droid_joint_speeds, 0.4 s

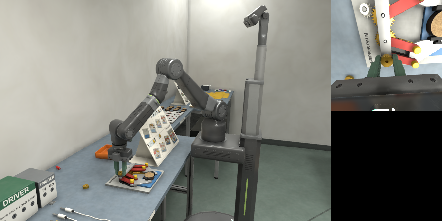R joints -58 61 68 0 51 147, 433 477 60, 0 0 -100, -100 -2 0, 26. Torso joints 534. Base. Camera -125 1458 644, 31 -92 -24, -95 -32 0

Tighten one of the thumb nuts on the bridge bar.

[0.00, 0.00, 0.00, 0.00, 0.00, 0.68, 0.63, 0.000, 0.000, 0.000, 0.000]
